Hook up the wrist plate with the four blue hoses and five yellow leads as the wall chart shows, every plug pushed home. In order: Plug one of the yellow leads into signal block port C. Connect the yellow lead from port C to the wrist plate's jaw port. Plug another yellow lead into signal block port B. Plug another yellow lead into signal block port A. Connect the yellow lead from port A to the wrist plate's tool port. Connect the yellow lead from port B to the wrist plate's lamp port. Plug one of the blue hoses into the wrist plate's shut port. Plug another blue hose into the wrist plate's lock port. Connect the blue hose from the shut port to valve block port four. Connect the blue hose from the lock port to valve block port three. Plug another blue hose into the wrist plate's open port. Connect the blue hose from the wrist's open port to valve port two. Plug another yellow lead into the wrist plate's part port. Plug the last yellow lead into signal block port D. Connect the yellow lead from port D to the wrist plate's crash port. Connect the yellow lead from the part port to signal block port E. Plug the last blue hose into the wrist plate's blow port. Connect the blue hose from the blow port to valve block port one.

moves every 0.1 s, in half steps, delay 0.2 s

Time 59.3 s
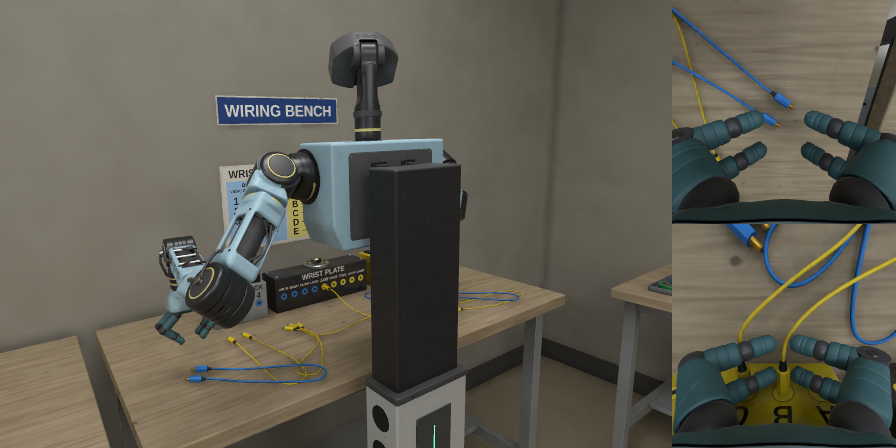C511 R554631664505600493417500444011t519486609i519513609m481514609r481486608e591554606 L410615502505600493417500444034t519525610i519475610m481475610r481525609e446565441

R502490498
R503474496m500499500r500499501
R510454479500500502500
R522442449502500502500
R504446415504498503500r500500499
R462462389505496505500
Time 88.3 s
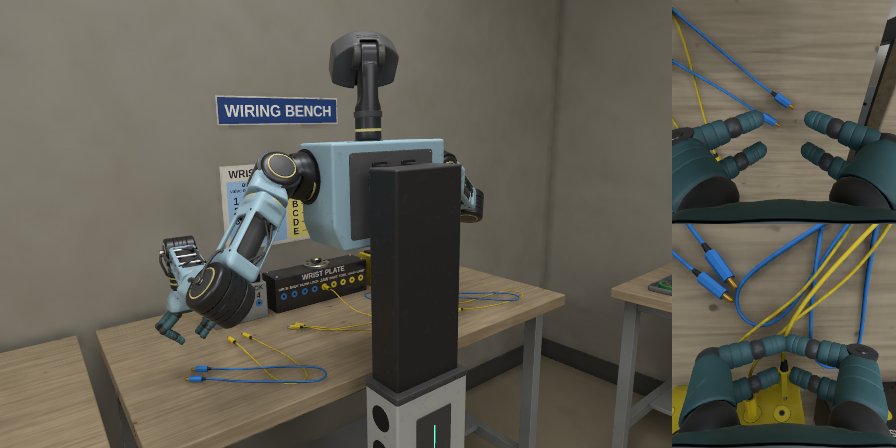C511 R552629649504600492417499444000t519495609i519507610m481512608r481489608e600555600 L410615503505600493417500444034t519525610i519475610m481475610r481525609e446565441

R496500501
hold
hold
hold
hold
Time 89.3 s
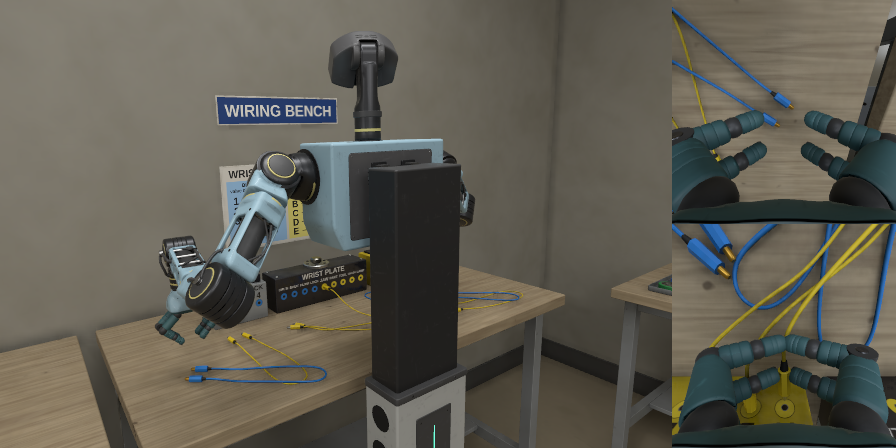C511 R549631654505600493417500444000t519496609i519507610m481512608r481489608e595557602 L410615502505600493417500444034t519525610i519475610m481475610r481525609e446565441

R486500518
R489498516
R489498516
R486498520
R486498520
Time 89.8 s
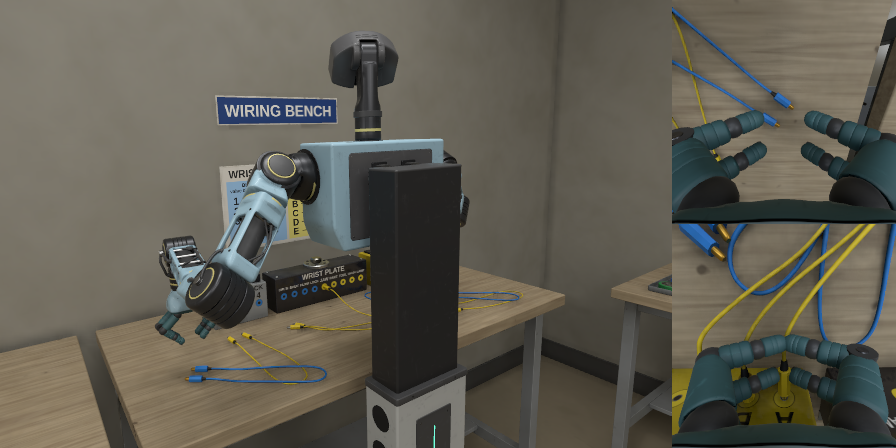C511 R547631657505600493417500444000t519496609i519507610m481512608r481489608e591558603 L410615502505600493417500444034t519525610i519475610m481475610r481525609e446565441

R486498520
R486500518
R492500513
R495500505
R500500498
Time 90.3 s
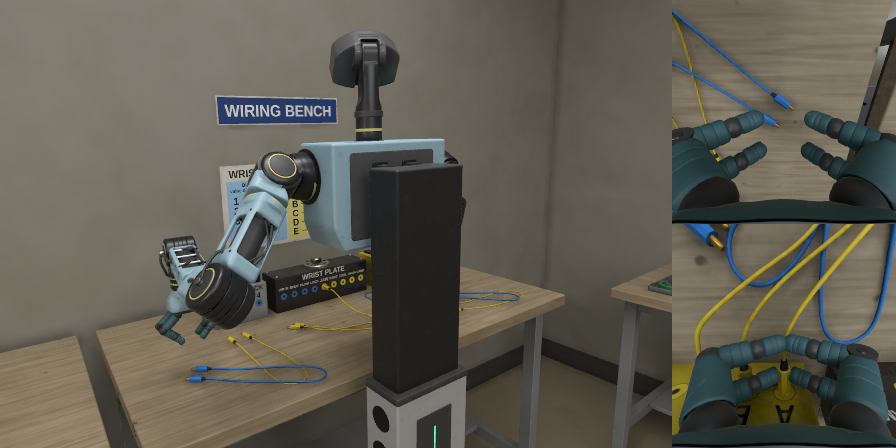C511 R546631659505600493417500444000t519496609i519507610m481512608r481489608e588559604 L410615502505600493417500444034t519525610i519475610m481475610r481525609e446565441

hold
R498500498
hold
hold
R498500500
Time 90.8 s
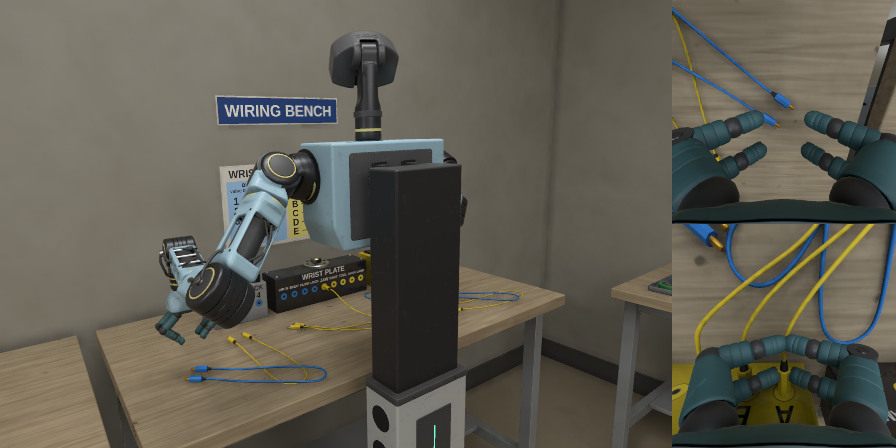C511 R546631659505600494417500444000t519496609i519507610m481512608r481489608e589559604 L410615502505600493417500444034t519525610i519475610m481475610r481525609e446565441

hold
Rt500507494i500488490m500490493r500511493
Rt500500497i500495494m500495496r500505496
Rt500492499i500505498m500501500r500499500
Rt500490500i500508500m500503501r500497501
Rt500491501i500509501m500504501r500497501
Rt500495501i500506501m500503501
Rr500498501
Rm500500501
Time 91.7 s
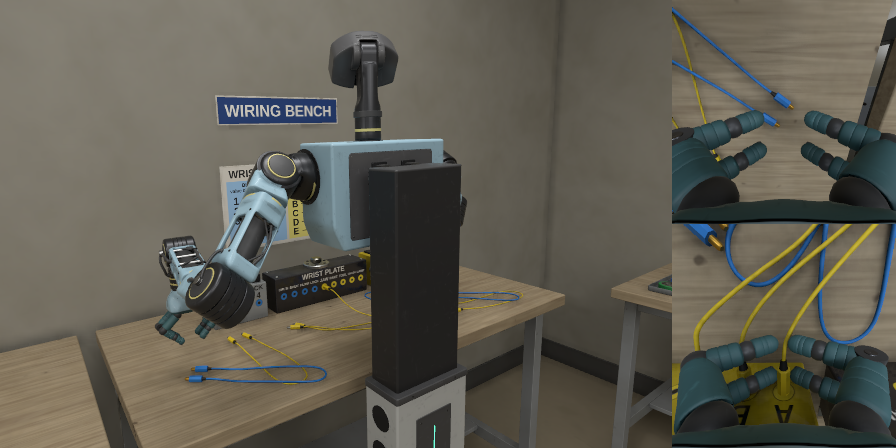C511 R545631659505600493417500444010t519486609i519513609m481514609r481486609e589559604 L410615502505600493417500444034t519525610i519475610m481475610r481525609e446565441

R503490496
R505470497m500499500
R510452478
R523440445502498502500i500499500r500501500
R505448409502490502500
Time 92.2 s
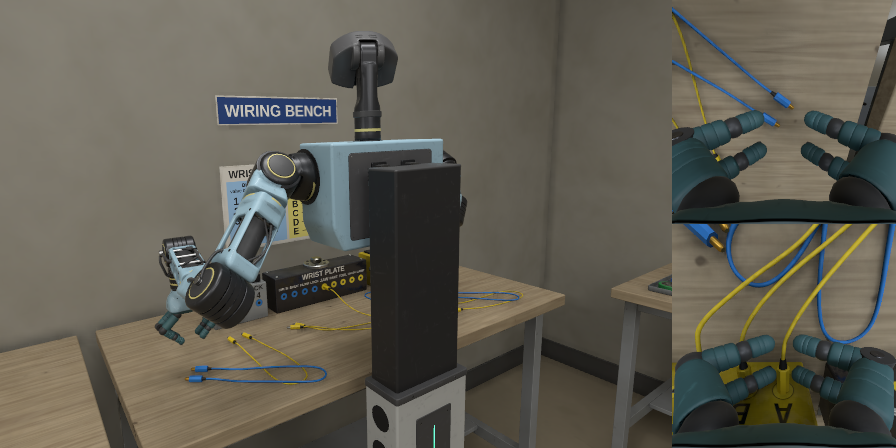C511 R545630659505600493417500444015t519484609i519516609m481515610r481484609e590558604 L410615502505600493417500444034t519525610i519475610m481475610r481525609e446565441

R466464388505482505500
R421484379505472505500
R388496383507468507500
R369504388506466509500
R364504393506466509500
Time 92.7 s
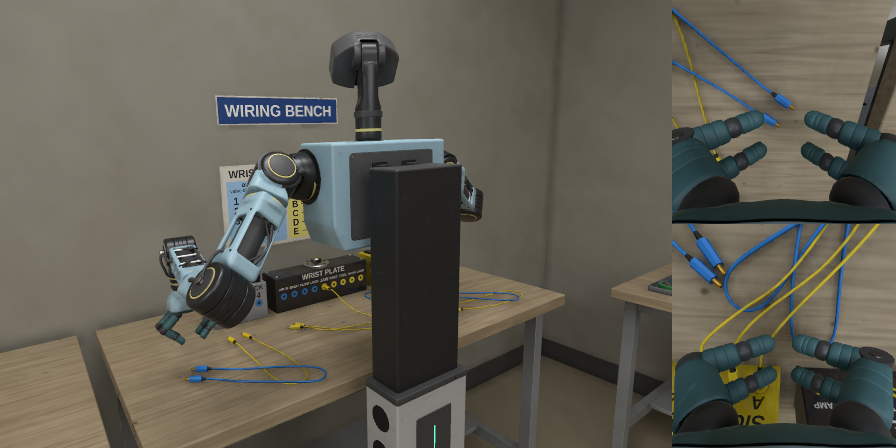C511 R543621643503600497422501438014t519484609i519515609m481515609r481485609e601554600 L410615502505600493417500444034t519525610i519475610m481475610r481525609e446565441

R363504395506466509500
R363504395506466511500
R363504397506466511500
R363506397506466511500
R363504397506466511500
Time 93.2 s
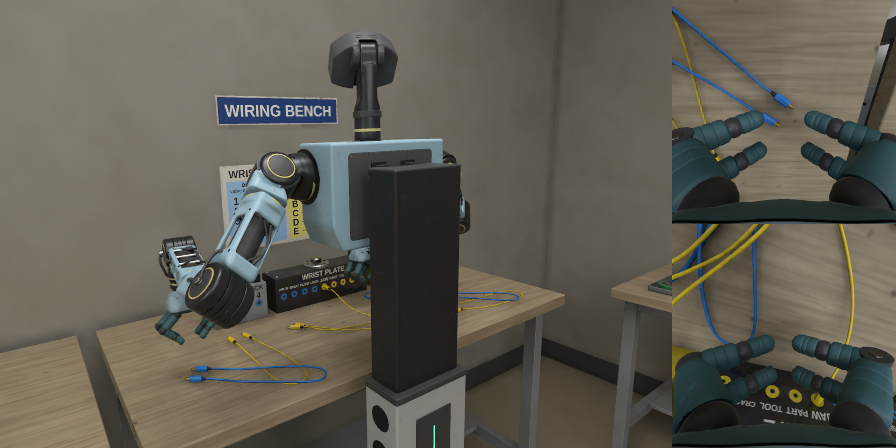C511 R516622622498600502438501421014t519484609i519515609m481515609r481485609e590564599 L410615502505600493417500444034t519525610i519475610m481475610r481525609e446565441

R363504397506464511500
R363504397506464513500
R363504397506464513500
R363506397504466513500
R363506397504466513500
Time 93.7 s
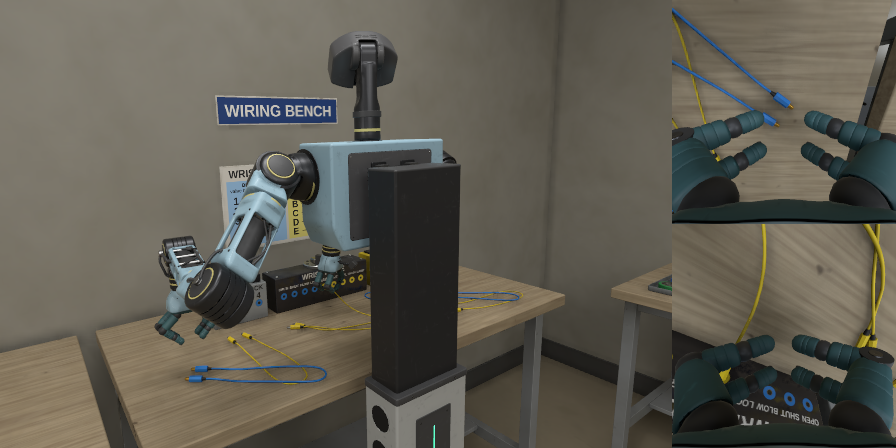C511 R491624604492600505456501410014t519484609i519515609m481515609r481485609e570573597 L409616502505600493417500444034t519525610i519475610m481475610r481525609e446565441

R366516401502466513500
R375530407502468513500
R400548424502474513500
R436562451
R470560474501492506500
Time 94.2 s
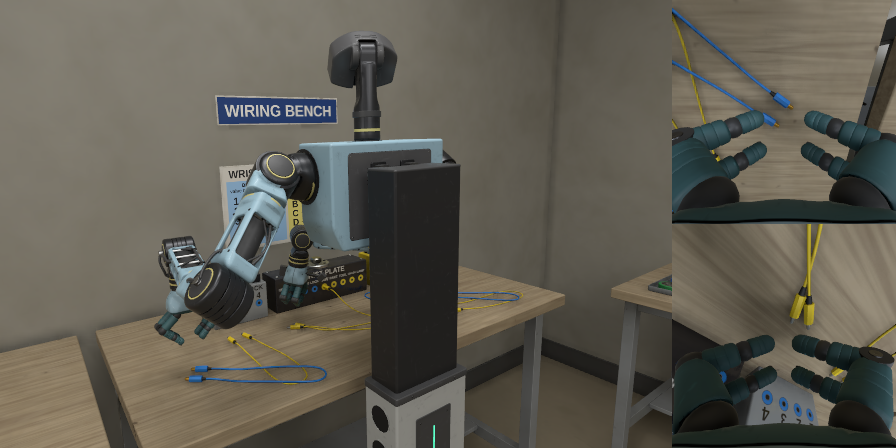C511 R460627582482598504481500402014t519484609i519515609m481515609r481485609e546575590 L409616502505600493417500444034t519525610i519475610m481475610r481525609e446565441

hold
R502520498
hold
hold
hold
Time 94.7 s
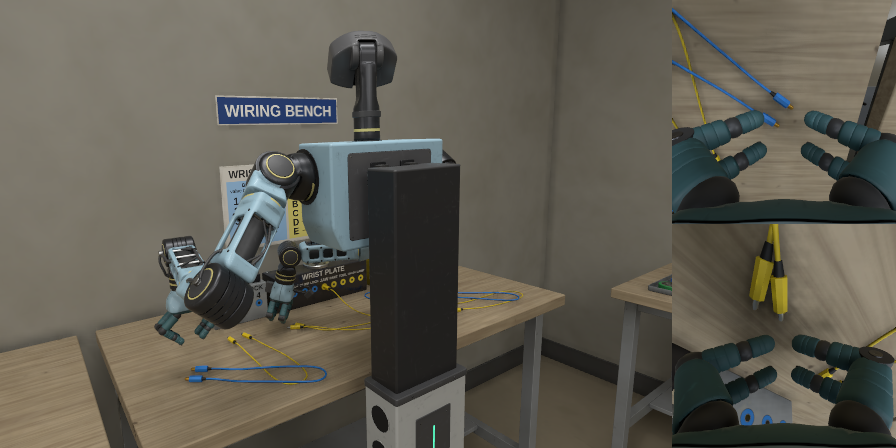C511 R452636575479598503488501401014t519484609i519515609m481515609r481485609e539575584 L409616502505600493417500444034t519525610i519475610m481475610r481525609e446565441

R512512500500498502500
R522526500
R525538499
R519540497498498500500
R511530498
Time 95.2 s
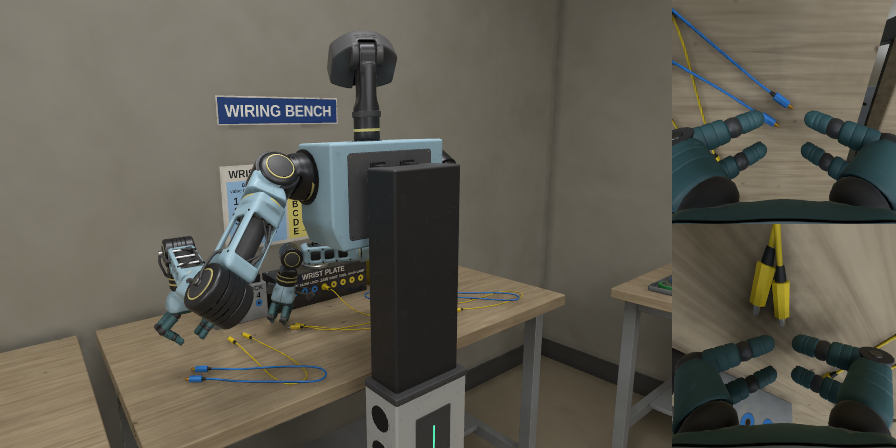C511 R453638576478598503489500401014t519484609i519515609m481515609r481485609e541576585 L409616502505600493417500444034t519525610i519475610m481475610r481525609e446565441

hold
Rt500500501i500501501
hold
R504508501
Rt500500502
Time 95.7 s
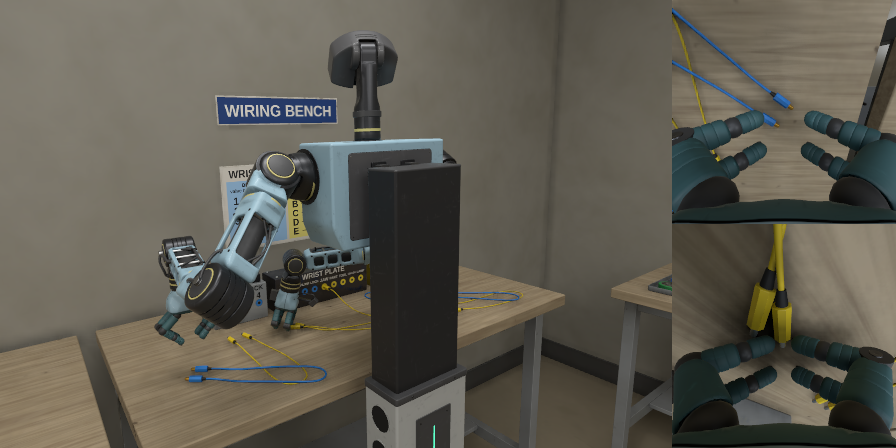C511 R455642575478598502490500401013t519485608i519514608m481515609r481485609e542577584 L409616502505600493417500444034t519525610i519475610m481475610r481525609e446565441

Rt500504502i500496502m500495500r500505500
Rt500504501i500496501
Rt500504501m500495500r500505500
Rt500504501i500496501m500495500r500505500
Rm500495500r500505500
Rt500504502i500499502m500495500r500505500
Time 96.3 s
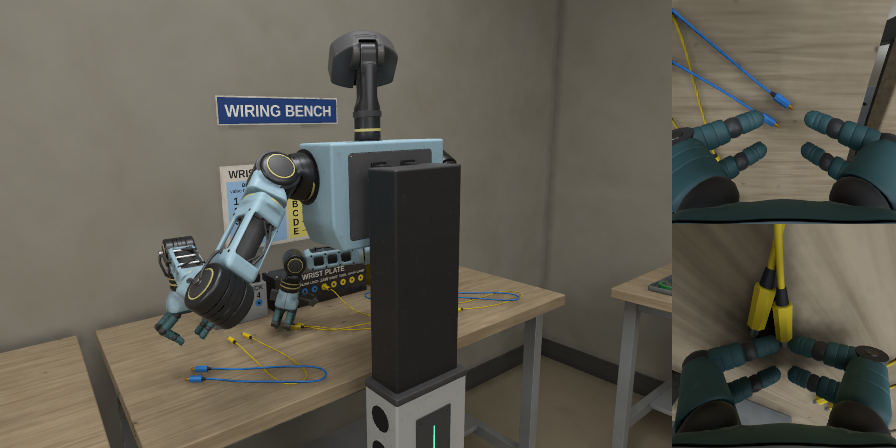C511 R455642575479598502490500401005t519489608i519511608m481511609r481489609e541577584 L410616502505600493417500444034t519525610i519475610m481475610r481525609e446565441

Rt501500500i500499500m500498498r500502498
Rt500503498i500494496m500494494r500506494
Rt500505495i500489492m500490490r500510490
Ri500489492m500490490r500511490
Rt500505497i500491495m500491493r500509493
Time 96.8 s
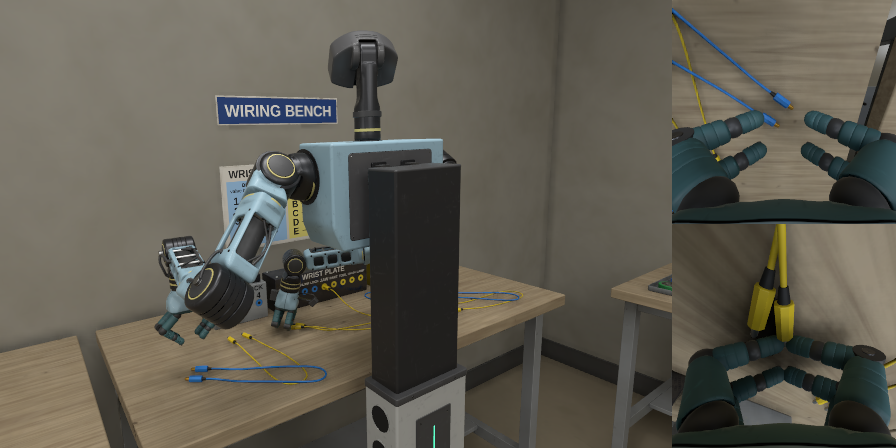C511 R455642575479598502490500401001t519492608i519510608m481507609r481493609e541577584 L410616502505600493417500444034t519525610i519475610m481475610r481525609e446565441

Rt500502500i500496499m500495497r500506497
Rt500500501i500499501m500498499r500503499
Rt500500501i500500501m500498499r500502499
hold
hold
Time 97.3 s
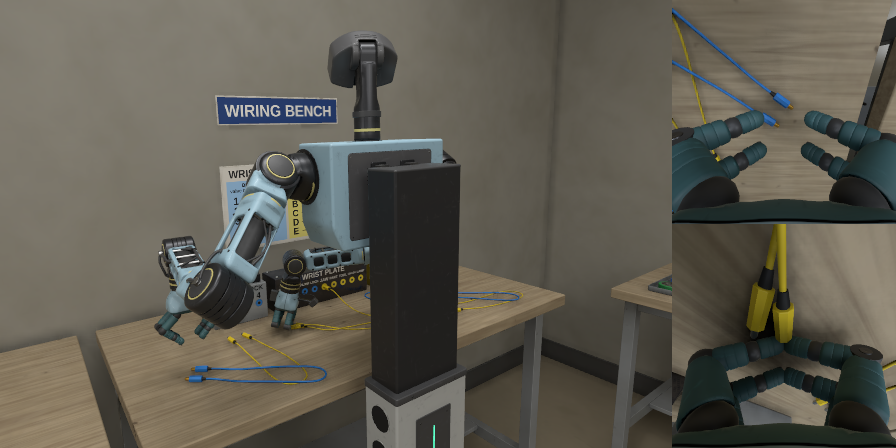C511 R455643575479598502490500401000t519493606i519507606m481506608r481494608e542577584 L409616502505600493417500444034t519525610i519475610m481475610r481525609e446565441

R497504495502494502500
R486504489502484502500
R475502479502470502500
R469502468500460502500
R473502458500454500500
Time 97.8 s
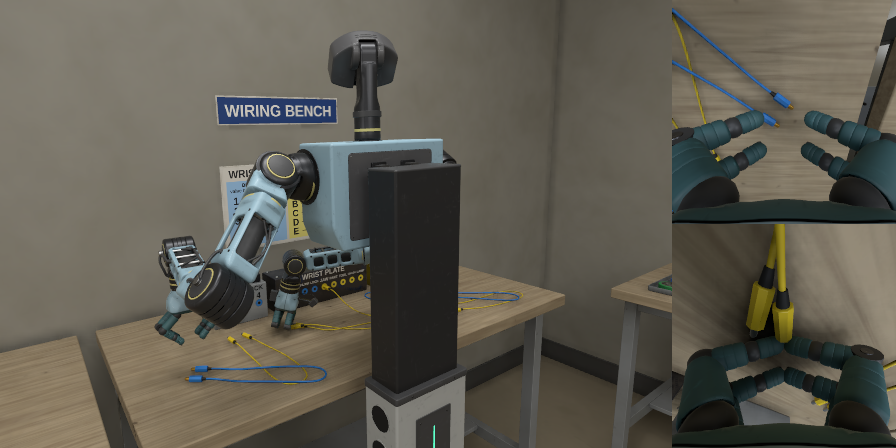C511 R455643575478598502491500400000t519492606i519508606m481506608r481494608e541576584 L410615502505600493417500444034t519525610i519475610m481475610r481525609e446565441

R481502452500452500500
R487502449500452502500t500501501
R492502446500452502500
R494502446500454502500
R494504448500456502500i500498500
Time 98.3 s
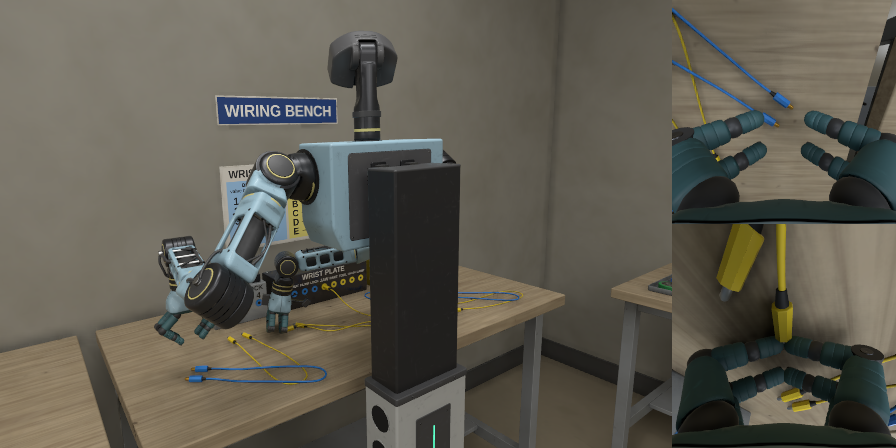C511 R449643567479598495522500402000t519492607i519508607m481506608r481494608e535574583 L409616502505600493417500444034t519525610i519475610m481475610r481525609e446565441

R496504458500466500500
R497504473498478500500
hold
hold
hold
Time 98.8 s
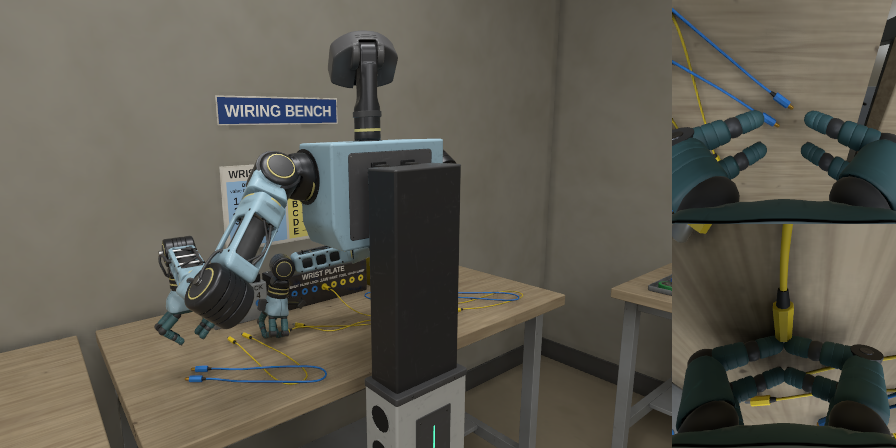C511 R448642559481598491546501411000t519492607i519508607m481506608r481494608e531573581 L409616502505600493417500444034t519525610i519475610m481475610r481525609e446565441

R503504496500500502500
hold
hold
hold
hold
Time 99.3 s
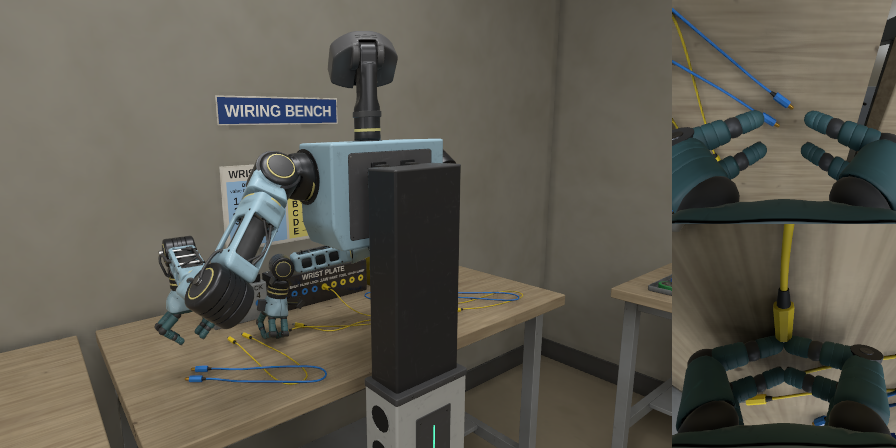C511 R448642558481598490549500413000t519492607i519508607m481506608r481494608e531573581 L410615502505600493417500444034t519525610i519475610m481475610r481525609e446565441

Rt500501500i500499500m500498499r500502499
Rm500499500r500501500
Rt500499500i500501500m500501500r500499500
Rt500497500i500503500m500503500r500497500
Rt500494500i500506500m500505499r500495499
Rt500484503i500518503m500517501r500483501
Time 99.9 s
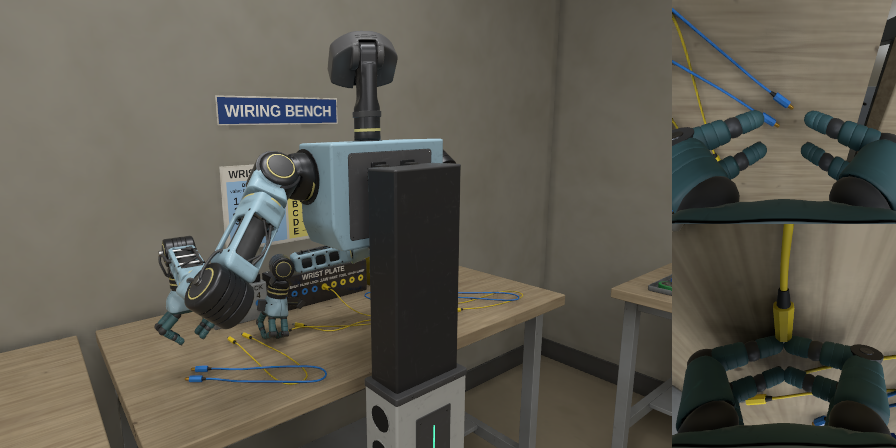C511 R448642558481598490549500413000t519492607i519508607m481507608r481493609e531573581 L409616502505600493417500444034t519525610i519475610m481475610r481525609e446565441

Rt500480504i500521504m500516501r500484501
Rt500480504i500522504r500487501
Rt500484503i500518503
Rt500487503i500514503m500503500
Ri500514503
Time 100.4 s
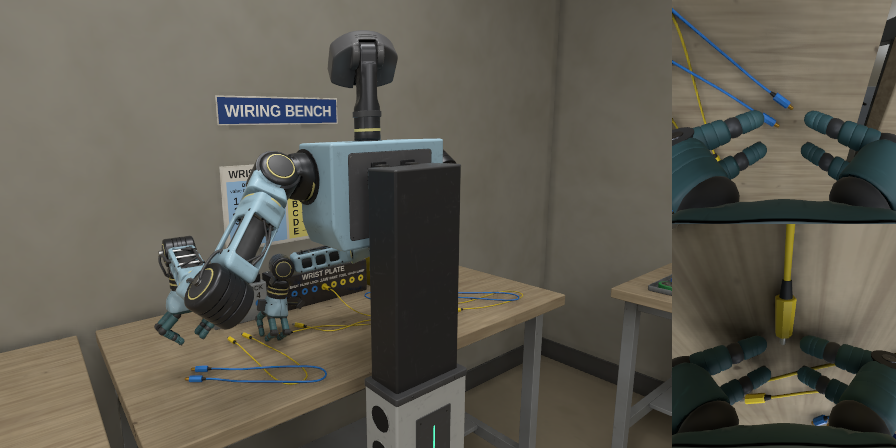C511 R448642558481598490549500413031t518476608i519524608m481523609r481477610e531573581 L410615502505600493417500444034t519525610i519475610m481475610r481525609e446565441

Rt500487503i500515503
R504504501t500487503i500515503
R506490503t500487503i500515503
R509474506500500498500t500487503i500515504
R526470515504500489500
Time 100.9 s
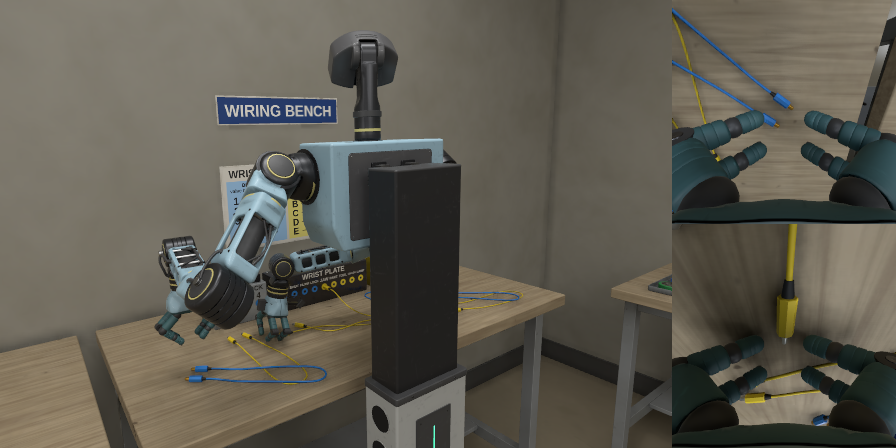C511 R448642558481598490549501413034t518475609i519525609m481525609r481475610e531573581 L410615502505600493417500444034t519525610i519475610m481475610r481525609e446565441

R543472522510500479500t500499499i500500499m500497499r500503499
R559482532515500472500t500509495i500486492m500489495r500511495
R565492535518502469500t500503497i500497497m500501500r500499500
R565496535518502469500t501503499i500497499m500499500r500501500
R557498531516502470500t501498500i500504501m500506503r500494502
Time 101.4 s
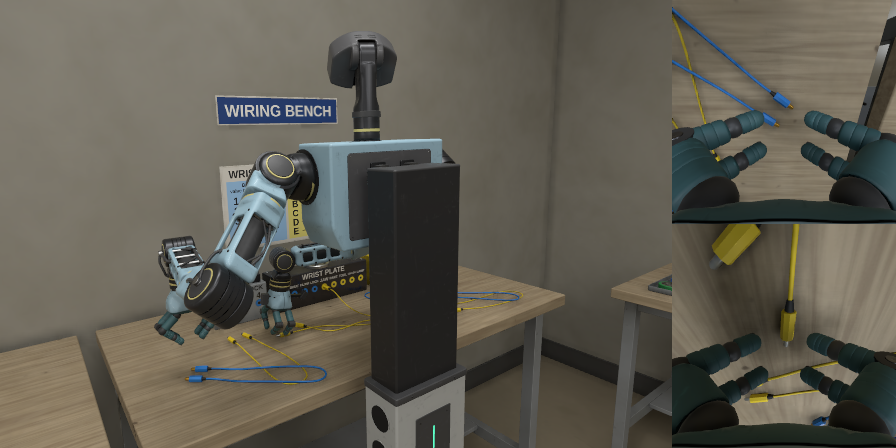C511 R453638561489599494548500413037t518473611i519526611m481522608r481478609e533572584 L409616502505600493417500444034t519525610i519475610m481475610r481525609e446565441

R541500522510500478500
R524500513t500499500
hold
hold
hold
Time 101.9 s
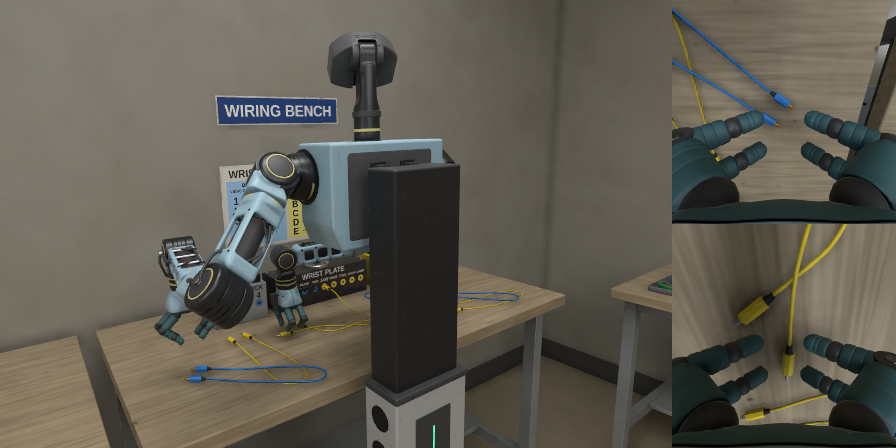C511 R463637567506600503548500412034t519475610i519525610m481525610r481475609e533571586 L409616502505600493417500444034t519525610i519475610m481475610r481525609e446565441

hold
R509514496502506500500
R514526492502512500500
R516526493
R511516496500508500500
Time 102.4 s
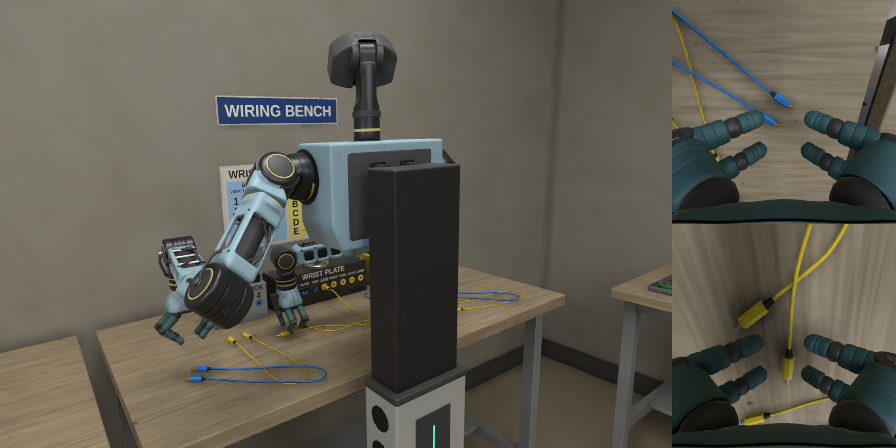C511 R464638567507600504548500412035t519475610i519526610m481525610r481475609e533571586 L409616502505600493417500444034t519525610i519475610m481475610r481525609e446565441

hold
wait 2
R502498498
hold
R502500498t500504499i500496499m500496499r500505500
R502508500
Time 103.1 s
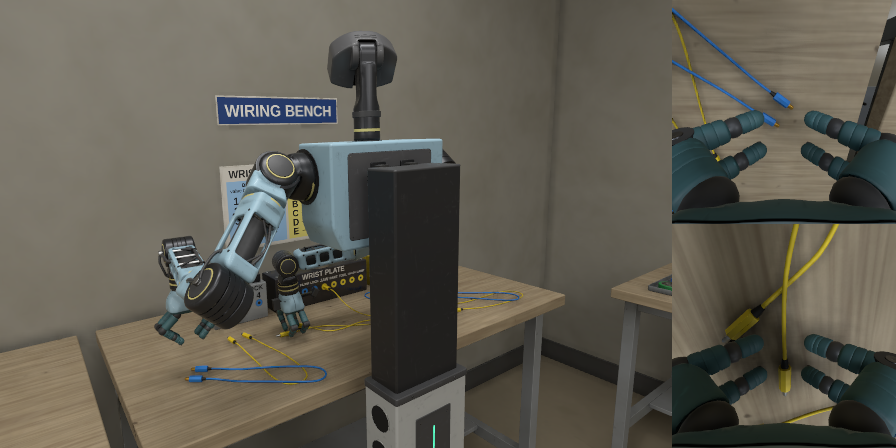C511 R465641566507600504543500410035t519475610i519526610m481525610r481475609e534572585 L409616502505600493417500444034t519525610i519475610m481475610r481525609e446565441

R502514500t500504499i500496499m500496499
R502514500t500505500i500495500m500495500r500505500
Rt500505500i500495500m500495500r500505500
Rt500505500i500495500m500495500r500505500
Rt500505500i500495500m500495500r500505500
